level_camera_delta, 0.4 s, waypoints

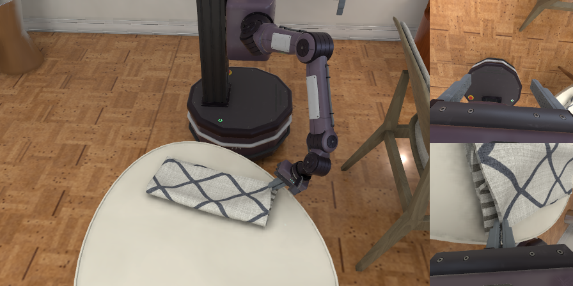R 163 1093 854, -57 79 23, -73 -62 30, 3. L 444 724 1433, 0 100 0, -11 0 -99, 110. Camera 1489, -2 71 70, 100 3 0

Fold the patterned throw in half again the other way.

R502506500500500500498 L500500500
